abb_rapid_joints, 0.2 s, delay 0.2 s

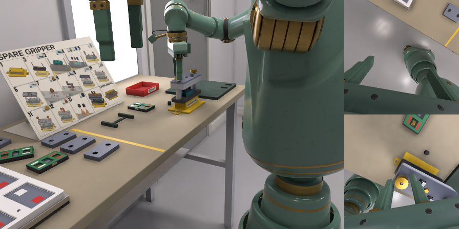R joints 65 56 -52 127 -152 137 166, 400 -250 128, 0 0 -100, 44 -90 0, 34. L joints 16 131 11 125 162 -95 62, 338 334 323, 0 0 -100, 0 -100 0, 110. Torso joints 285. Base. Camera 118 826 400, 26 -90 -35, -96 -26 -4
T_ROB_R: MoveAbsJ [65.1,55.5,-52.4,127.3,-152.4,137.0,165.8], vmax, fine, tool0;
T_ROB_R: g_MoveTo 34.2;
T_ROB_L: MoveAbsJ [15.8,131.2,10.8,125.4,162.3,-95.4,61.9], vmax, fine, tool0;
T_ROB_L: g_MoveTo 110.0;
Set_torso [284.7];
Set_base [0.0,0.0,0.0];

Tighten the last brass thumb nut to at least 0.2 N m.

T_ROB_R: MoveAbsJ [72.9,58.1,-62.1,127.0,-143.9,127.9,123.7], vmax, fine, tool0;
Set_base [0.0,0.1,0.0];
